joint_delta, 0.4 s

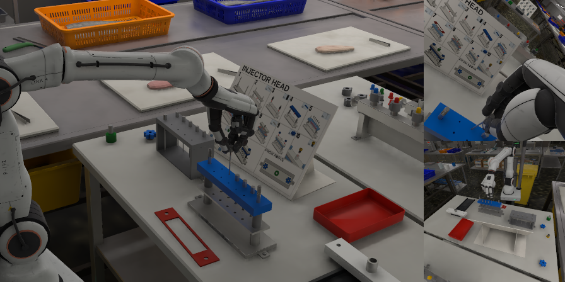R joints 18 -9 107 -5 47 -24, 591 -134 1078, 8 -4 -100, 98 -18 9, 1, tips 22 52 176, 33 73 178, 9 75 177, -14 60 81, -31 59 74. Torso joints 401. Base. Camera -425 -1088 1811, 62 63 -46, 72 -69 4

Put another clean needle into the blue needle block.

R500502530516462505499t501505499i499497499m500498499r499500500l500500500 B500500500
